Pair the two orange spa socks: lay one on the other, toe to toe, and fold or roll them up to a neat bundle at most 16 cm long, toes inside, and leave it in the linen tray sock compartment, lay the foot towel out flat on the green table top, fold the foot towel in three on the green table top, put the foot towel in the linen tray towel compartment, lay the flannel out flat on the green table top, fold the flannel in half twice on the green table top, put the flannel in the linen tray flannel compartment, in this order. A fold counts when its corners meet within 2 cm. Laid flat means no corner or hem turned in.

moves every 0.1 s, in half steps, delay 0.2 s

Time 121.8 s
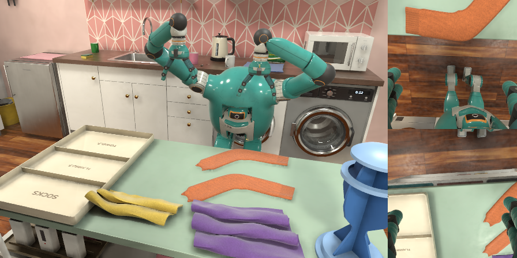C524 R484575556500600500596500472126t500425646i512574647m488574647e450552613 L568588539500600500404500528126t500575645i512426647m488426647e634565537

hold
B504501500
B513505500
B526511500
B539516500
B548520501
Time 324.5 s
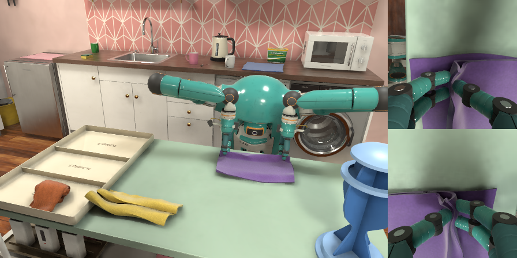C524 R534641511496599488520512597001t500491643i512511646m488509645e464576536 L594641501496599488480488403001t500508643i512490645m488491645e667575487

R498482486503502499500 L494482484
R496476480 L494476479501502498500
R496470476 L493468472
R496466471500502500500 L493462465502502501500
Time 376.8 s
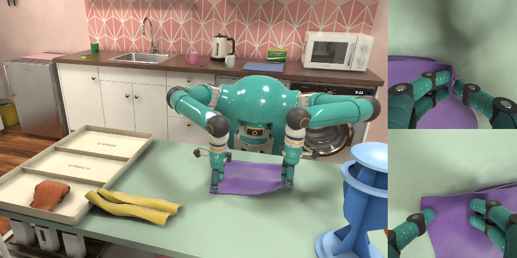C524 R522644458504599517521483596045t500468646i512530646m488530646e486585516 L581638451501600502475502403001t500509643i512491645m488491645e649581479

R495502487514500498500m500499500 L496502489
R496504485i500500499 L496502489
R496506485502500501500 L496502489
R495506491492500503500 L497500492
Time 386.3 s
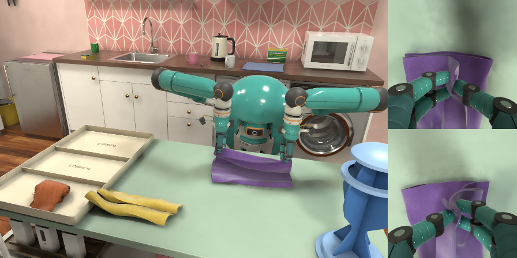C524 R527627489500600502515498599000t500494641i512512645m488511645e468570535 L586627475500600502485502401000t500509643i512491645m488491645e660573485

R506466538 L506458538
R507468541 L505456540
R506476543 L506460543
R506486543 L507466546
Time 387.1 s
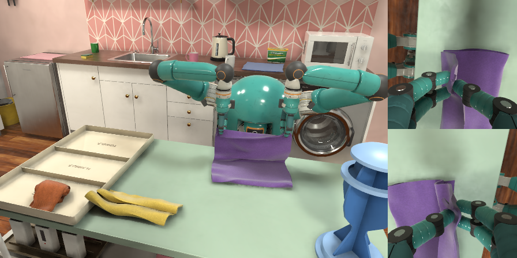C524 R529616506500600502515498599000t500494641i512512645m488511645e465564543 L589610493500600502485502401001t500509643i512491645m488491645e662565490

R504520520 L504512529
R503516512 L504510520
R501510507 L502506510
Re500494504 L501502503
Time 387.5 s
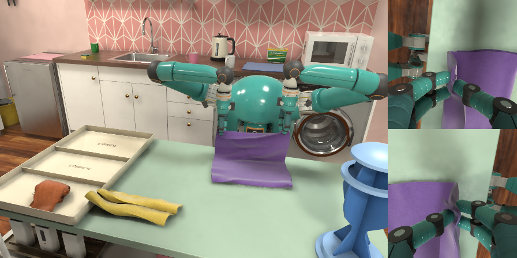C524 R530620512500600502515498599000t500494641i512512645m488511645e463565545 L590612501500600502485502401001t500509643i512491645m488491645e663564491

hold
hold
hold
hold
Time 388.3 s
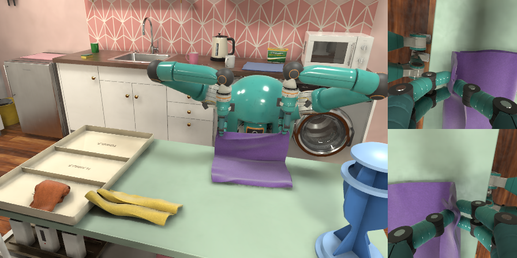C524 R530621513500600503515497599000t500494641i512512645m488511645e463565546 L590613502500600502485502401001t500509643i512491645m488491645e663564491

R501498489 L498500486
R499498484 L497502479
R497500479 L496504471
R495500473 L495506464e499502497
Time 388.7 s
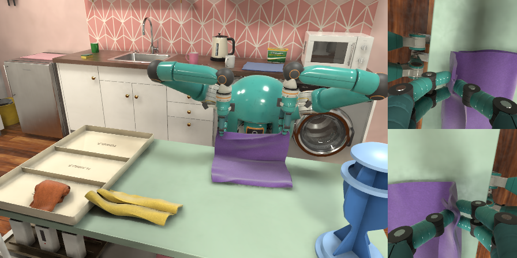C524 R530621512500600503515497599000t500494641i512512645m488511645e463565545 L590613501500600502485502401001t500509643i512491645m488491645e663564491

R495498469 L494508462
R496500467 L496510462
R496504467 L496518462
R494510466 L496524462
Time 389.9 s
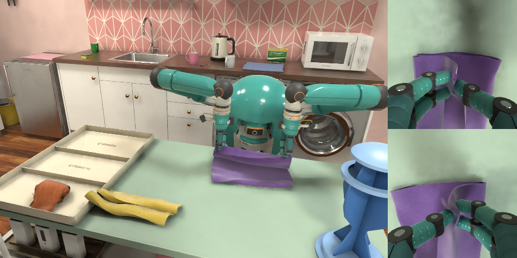C524 R527628493500600503515497599000t500494641i512512645m488511645e467570536 L587627478500600502485502401001t500509643i512491645m488491645e661573485

R496524476 L497534474
R496520480 L497528479
R497516483 L497524483e496504498
R497512488e504500497 L497518488
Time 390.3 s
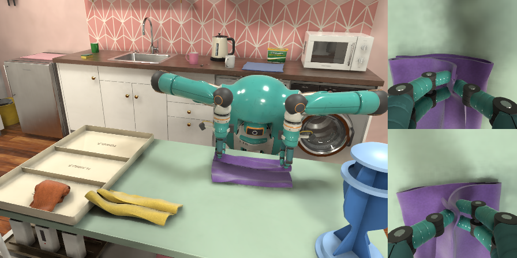C524 R526633487500600503515497599000t500494641i512512645m488511645e468573533 L586634472500600502484502401001t500509643i512491645m488491645e659577483

R497510492 L500512491
L500506496
hold
hold
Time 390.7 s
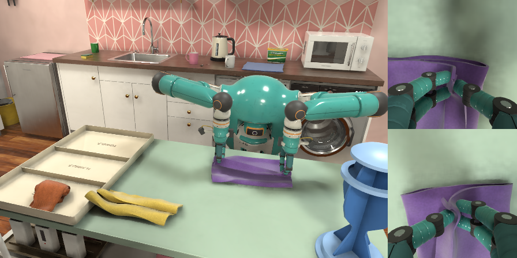C524 R526636484500600503515497599000t500494641i512512645m488511645e469574532 L585638469500600502485502401001t500509643i512491645m488491645e658578483

L500500500
hold
R499498497t500514493i500484493m500484493 L499500497t500481490i500515493m500515493
R498496490t500506497i500490496m500491496 L498496490t500489495i500508497m500508496
R497496483t500491503i500503500m500504500 L497496483t500504500i500495500m500495500
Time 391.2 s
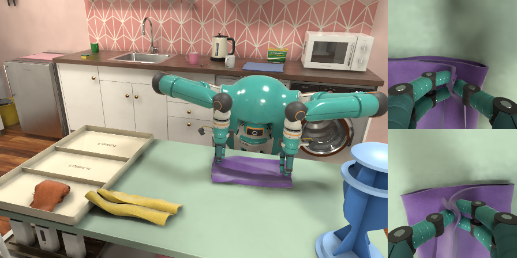C524 R526636484500600503515497599000t500494641i512512645m488511645e469574532 L585639469500600502485502401001t500509643i512491645m488491645e658578482

R495498478t500482504i500511501m500512501 L497496479t500515502i500486501m500486501
R494498475t500484504i500509501m500509501 L497498479t500512502i500490501m500490501
R496498476t500482502i500514501m500515501 L496496480t500516502i500485501m500485501
R496496476t500493500i500505500m500506500 L496496480t500507501i500494501m500493501
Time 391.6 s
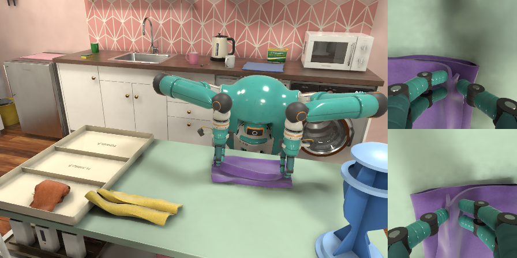C524 R525636480500600503515497599018t500482644i512518646m488518646e470574530 L585638465500600502485502401017t500517644i512483646m488483646e657578482

R497492479t500490500i500511500m500511500 L495492482t500511500i500488500m500488500
R498486486t500488500i500513500m500513500 L498486486t500514500i500486500m500486500
R501476494i500512500 L499474493
R501462498 L501462498
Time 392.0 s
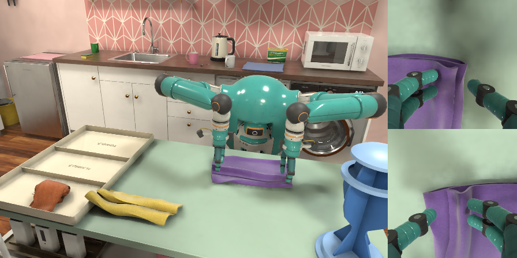C524 R524634475500600503515497599043t500469645i512529647m488529646e472575528 L584637461500600502485502401043t500531646i512471647m488471647e655579481

R501450503 L503452504
R501446503 L503448504
R500448504 L501448503
R500456504 L501458503
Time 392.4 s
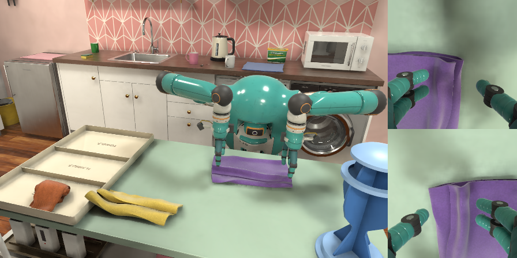C524 R524625475501600502515497599061t500460645i512539647m488538647e474572529 L584628461500600502485502401061t500540646i512462646m488462646e655576482

R501470503 L501470503
R501482503 L501482503
L499492502
hold
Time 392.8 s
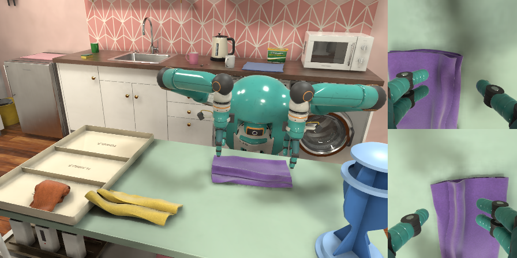C524 R524617476500600503515497599061t500460645i512539647m488539646e475569530 L585620461500600502485502401062t500540646i512461646m488461646e654573483

L500500500
hold
R500502500497500501500 L501502503
R502510505495500502500e493494510 L500506509495498502500
R503518512488500501500 L501514516488498503500
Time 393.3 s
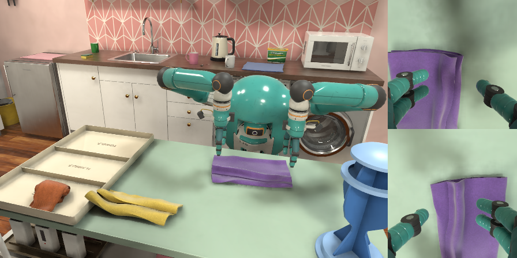C524 R524617476500600502515498599061t500460645i512539647m488539646e475568530 L585619461500600502485502401062t500540646i512461646m488461646e654572483

R506528519483500503500 L502522523481500502500
R506536519479498503500 L502528528479500503500
R506538516476498504500 L499530524478500505500
R505538513476500504500 L500534518476500504500
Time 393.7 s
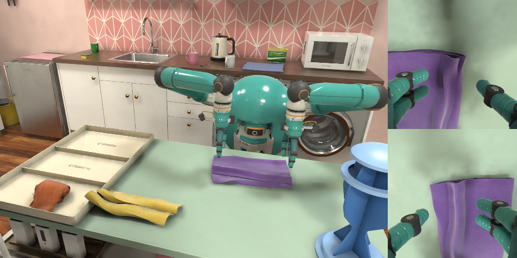C524 R525622478498600492515508599061t500460645i512539647m488539646e472568533 L585623465499600492485491401062t500540646i512461646m488461646e657572484

R504538511476500504500 L501534512476498504500e511498505
R503538504481498502500 L499534506480498504500
R501538498489498499500 L500534500
R500536496 L500534496
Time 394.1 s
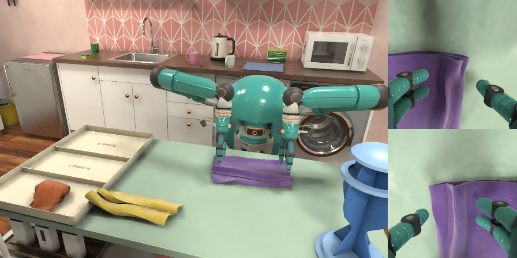C524 R526630481496597474514526596061t500460645i512539647m488539646e467570537 L585630468496596474487474404062t500540646i512461646m488461646e661573486

R500528496500500500500 L500526496500500500500
R500518496 L500516496
R498510495 L501510494
R497506492 L498508490
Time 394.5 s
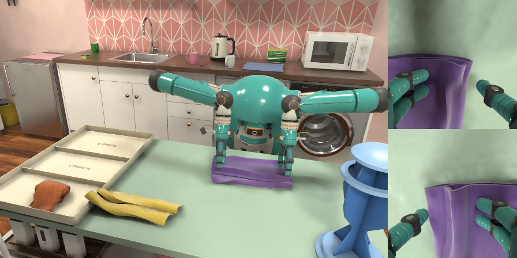C524 R526637480496596472513528595061t500460645i512539647m488539646e465573536 L585636467496596471487471405062t500540646i512461646m488461646e661575485

R498506486 L497506488
R498506481 L497506483
R497502479 L499504479
R496500476e511496492 L497500474
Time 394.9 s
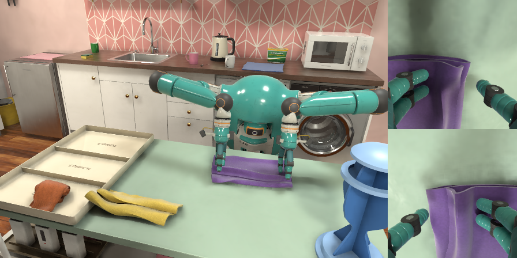C524 R526638477496596472513528595061t500460645i512539647m488539646e466574535 L584638465496596471487471405062t500540646i512461646m488461646e661576484

R495500469 L496496471
R494500466 L495496469
R493498465 L495496469
R493496463 L494496471
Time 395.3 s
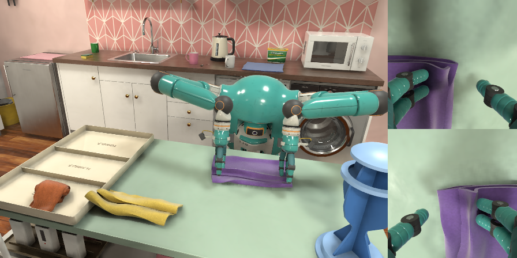C524 R525639471496596472513528595061t500460645i512539647m488539646e468574533 L584638459496596472487471405062t500540646i512461646m488461646e660577484

R496498462 L495498469e492496498
R496498462 L495498469
R494496466 L495496473
R496490471 L495490478
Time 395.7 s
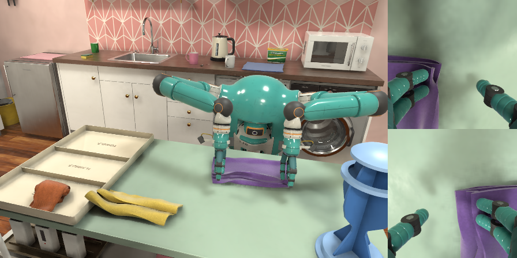C524 R524638463497596472513528595062t500460645i512539647m488539647e470575530 L583637452496596472487471405062t500540646i512461646m488461646e658577483

R496480476 L496478485
R498472481 L496470489
R498468490 L498470495
R498468499 L499472502
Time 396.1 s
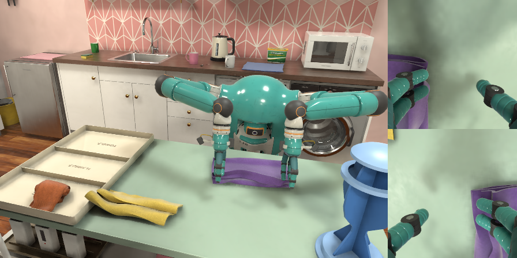C524 R523635457496596472513528595062t500460645i512539647m488539647e473576528 L582634448496596472487471405062t500540646i512461646m488461646e657577482

R500472504 L500474504
R501474507 L502476505
R501476507 L504480506
R501480507 L504484506
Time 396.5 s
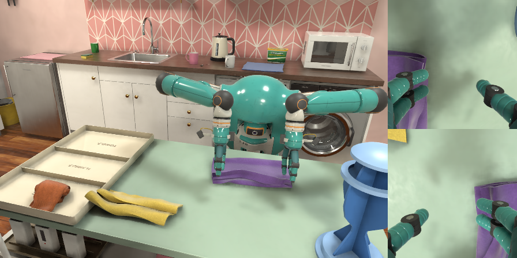C524 R523629457497596472513528595062t500460645i512539647m488539647e474573528 L582628449496596472487471405062t500540646i512461646m488461646e656575483

R501486507 L501488507
R501490507 L502492505
L501496503
hold
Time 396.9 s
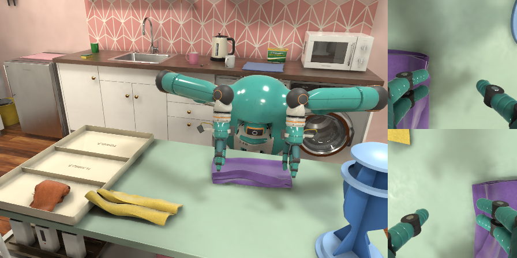C524 R523625459496596472513529595062t500460645i512539647m488539647e473572529 L582625450496596471487471405062t500540646i512461646m488461646e657573484

hold
R500506504504498500500t500501500i500499500m500499500 L500504504504500500500t500498500i500501500m500501500
R501512512509496500500t500503500i500496500m500496500 L501510507510500498500t500493499i500505500m500505500
R502520519514492498500t500506500 L504518511514500498500t500497500i500502500m500502500
R501524525519490498500t500503500 L504524515519500498500t500490498i500509499m500509499
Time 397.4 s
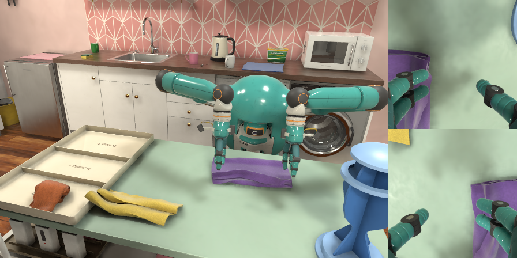C524 R523625460497596473513527595061t500460645i512539647m488539647e473571529 L582625451496596473487472405062t500540646i512461646m488461646e657573484

R502528528521488499500t500505500i500496500m500496500 L506526516520500496500t500497500i500503500m500503500
R502530528522488500500t500512498i500490499m500490499e505506494 L506526516520500496500t500495500i500504500m500504500
R502530528522488500500t500501500i500499500m500499500 L506526516521500497500t500488498i500510499m500510499e494508495
R503526526521488499500t500508498i500493499m500493499 L505524513521500497500t500497500i500504500m500504500
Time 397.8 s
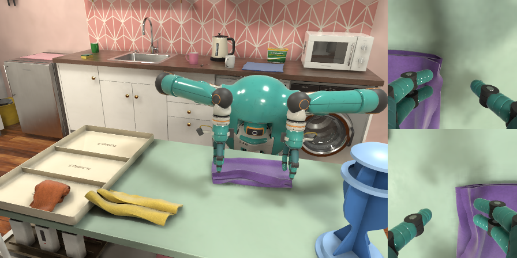C524 R523630465499599485506515599053t500465646i512535647m488535647e473574528 L583629454498599485486485402047t500531644i512468646m488468646e656575483

R502520519516492499500t500499501i500499501m500499501 L502518510517500497500t500497500i500503500m500503500
R500516513512494499500t500504500i500497500m500497500 L502516510512500497500t500504502i500499501m500499501
R501508507t500497501i500501500m500501500 L500508504
hold
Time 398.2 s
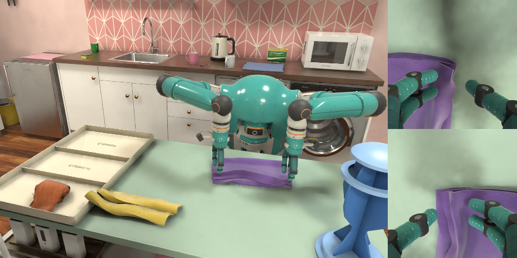C524 R524635470500600500498500600038t500473644i512528646m488528646e474575527 L584634457500600500486500401036t500526644i512473646m488473646e655578481

Ri500501500m500501500 L500500500
hold
Rt500502500i500497500m500498500 L501500503t500499500
R504496506500502500500t500505499m500497500 L500498509t500495499i500503499m500503499
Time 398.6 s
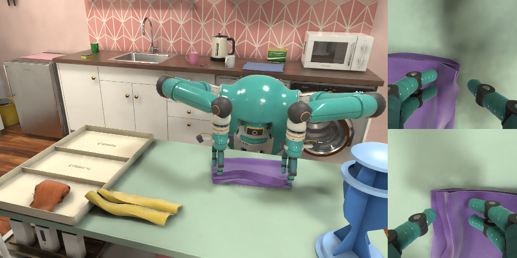C524 R524636471500600502496498600041t500470645i512529646m488529646e474576526 L584635458500600502486502401039t500528646i512472647m488472647e654578481

R508494515500504500500t500503500 L499498520497500501500t500496500i500504500m500504500
R513492524496506500500t500504500i500496500m500496500 L500498531495500502500t500495500i500505500m500505500
R515492528493510501500t500508500i500492500m500492500 L499498538495500502500t500495500i500508500m500508500
R515492529493512501500t500502500i500498500m500499500 L496496540495500502500t500495500i500505500m500505500
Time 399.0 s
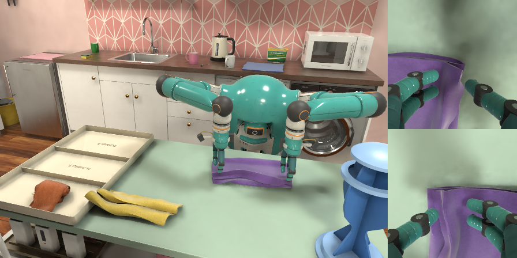C524 R525636474500600502499498600035t500474645i512526646m488526646e474575527 L584635461500600501486501401032t500525645i512475646m488475646e655578481

R511496528496512500500t500509497i500493498m500493498 L497496538494500499500t500495500i500508500m500508500
R509498522496512500500t500504500i500496500m500494500 L498498530494500499500t500495500i500505500m500505500
R507504517494512499500i500491501m500491501 L500502522495500502500t500495500i500505500m500505500
R505516512494510499500t500501502i500498501m500498501 L501512516495500502500t500498499i500502499m500502499
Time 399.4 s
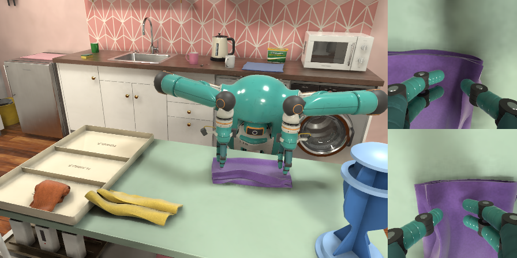C524 R528634480500600497507503600021t500481644i512520645m488520645e471573530 L584635469500600496486496401019t500518646i512483647m488483647e657576483

R503528508496508500500t500503501i500496500m500496500 L501524512t500490496i500508497m500508497
R500532504t500504500i500497500m500497500 L502532505t500497499i500502499m500502499
R499528502t500507497i500493498m500493498 L501534503500500500500t500491497i500506498m500506498
R499522502t500502500i500498500m500499500 L502526501t500487494i500510496m500510496
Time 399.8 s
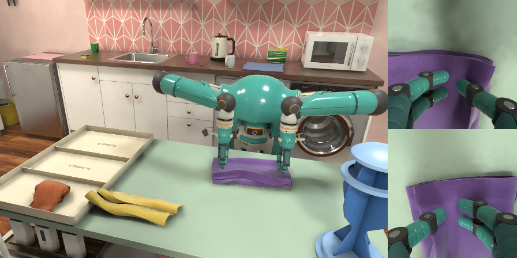C524 R529638482499600492514508599013t500484646i512515647m488514646e470573531 L584638472499600493486492401005t500511643i512489645m488489645e658577483

R500516500t500502499i500499499m500499499 L502518501t500504502i500498502m500498502
R499508493506500501500t500499500i500502500m500501500 L501508494504500500500t500510504i500494503m500494503e497500501
R499502488512500499500t500496501i500504501m500504501 L499502488510500498500t500512504i500491503m500491503
R500500487t500489501i500510501m500511501 L499500488510500498500t500512502i500488502m500488502
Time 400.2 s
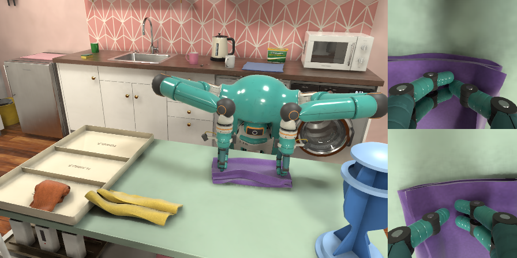C524 R529643482499600493514507599006t500488644i512511646m488511646e469575531 L584643472499600493486493401000t500507643i512492645m488492645e659579482

R499502488503500499500t500493501i500506501m500507501 L498500490t500506501i500493501m500494501
R498504490503500499500t500488500i500514500m500514500e507496495 L498502490t500513500i500486500m500486500
R499502488t500494500i500508500m500508500 L498502490502500501500t500508500i500491500m500492500
R497502488t500486500i500516500m500516500 L499502488t500516500i500483500m500484500
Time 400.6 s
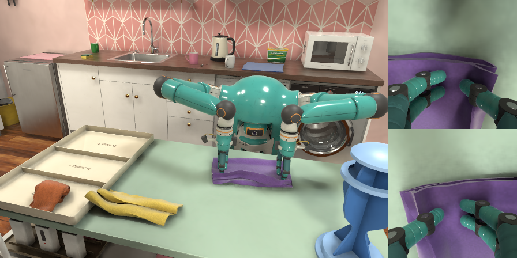C524 R528643479500600498514502599021t500480645i512518646m488518646e471577528 L584643470500600498486498401018t500518645i512483646m488483646e657579482

R496502489502500501500t500490500i500511500m500510500 L499502488t500511500i500489500m500489500
R496500489t500481500i500518499m500517499 L499502488501500498500t500518500i500482500m500482499
R497502488t500486501i500513500m500511500 L499502488t500514500m500487499
R497502488t500480500i500518499m500517499 L497502488t500519499i500482499m500483499
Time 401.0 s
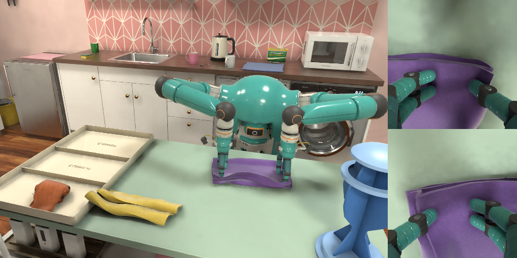C524 R528643477500600500514500599044t500470644i512531646m488532646e473577527 L583643468499600499486499401044t500531645i512469646m488469646e657579482

R499502488t500484499i500514499m500513499 L497502488t500516499i500486499m500487499
R500502487501500498500t500480499i500517499m500517499 L498502490t500518499i500484499m500486499
R498502486t500484499i500513499m500513499 L498502490502500501500t500515499i500487499m500488499
R497500488500500500500t500484498i500513499m500513499 L498502490t500514499i500488499m500489499
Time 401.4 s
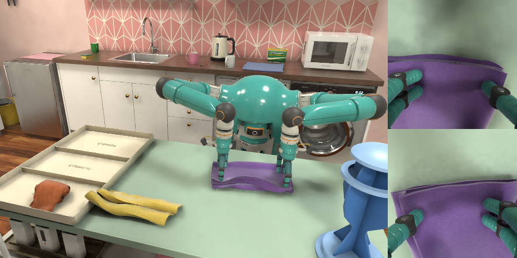C524 R528643475500600500514500599079t500452644i512549645m488548645e474577526 L583643465500600499486499401079t500548644i512452645m488452645e656580481

R498500490 L498500490t500508500m500493500
R499498493t500494499i500501501m500504500 L499498493t500498501i500499501m500500501
R499494497t500511502i500492502m500494502 L499494497t500485502i500510502m500511502
R501484498t500523503i500484503m500484503 L501486498t500474501i500520502m500519502
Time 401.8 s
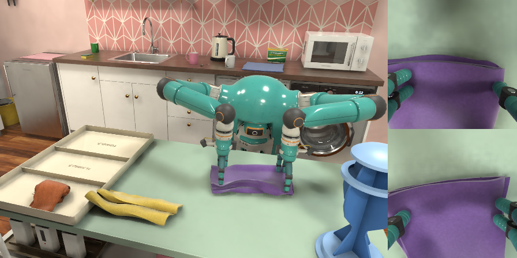C524 R527643472500600500514500599109t500436643i512563644m488562645e475578525 L583643463500600500486500401105t500562644i512440645m488440645e655580481

R500476500t500532500i500478502m500476502 L501476498t500468498i500526501m500525501
R500468500t500532497i500476500m500475500 L500468500t500472496i500523499m500522499
R500464500m500482499 L500462500t500485497i500513499m500513499
R503462499t500480501i500511499m500511499 L500462500t500523502i500486500m500485500
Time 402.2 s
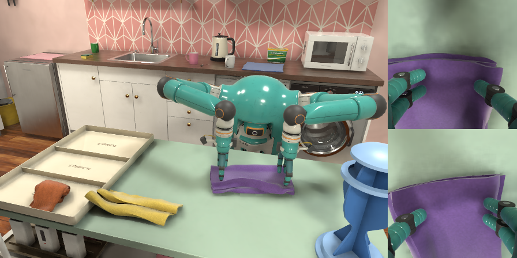C524 R527639472500600500514500599064t500463645i512544647m488544647e475577525 L583639463500600500486500401053t500531644i512462647m488462647e655579481

R501466498i500517500m500517500 L499466502
R500478500t500477501 L500476500
R499488502 L500486500m500494500
R500494500
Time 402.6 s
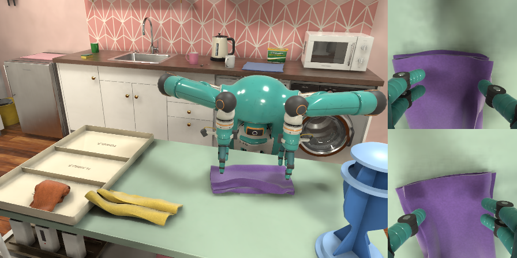C524 R527631472500600500514500599078t500453646i512548647m488547647e476574526 L583632463500600500486500401074t500546646i512455647m488454647e655577482

hold
hold
hold
R499502493502498501500t500501500i500499500m500499500 L498500495m500501500
R496502485t500502500i500497500m500498500 L497502488503500499500t500498500i500502500m500503500
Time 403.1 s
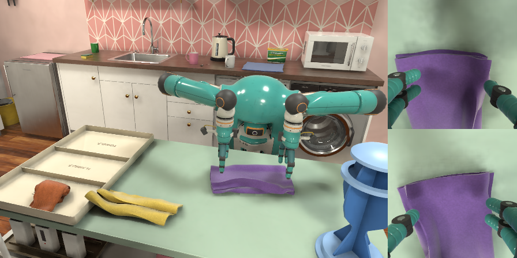C524 R527630472500600500514500599086t500448645i512551647m488551647e476573526 L583630463500600500486500401082t500550645i512451646m488451647e655576482

R496502476503496499500t500505500m500497500 L494504481t500495500i500503500
R495502469504494500500t500503500i500497500m500497500 L493504479504498500500t500497500i500504500m500503500
R495504464504492500500t500504500i500496500m500496500 L493506474504498500500t500496500i500504500m500504500
R494508462505492498500t500511500i500490500m500490500 L493508472505498498500t500489500i500509500m500509500
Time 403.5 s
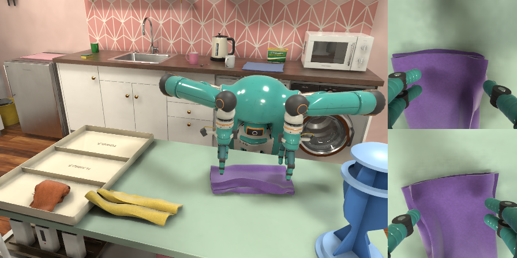C524 R527631469500600502512498599082t500450645i512549647m488549647e478574525 L582631461500600502486501401078t500548645i512453646m488453647e653576482

R494510462507492499500t500502500i500496500m500496500 L493510474505498498500t500502500i500501500m500501500
R494510466506490501500t500501500i500498500m500498500 L493514479507496499500t500494500i500507500m500507500
R496510471504490500500 L497516483t500502500i500499500m500499500
R499514475504492500500 L497520488504498500500
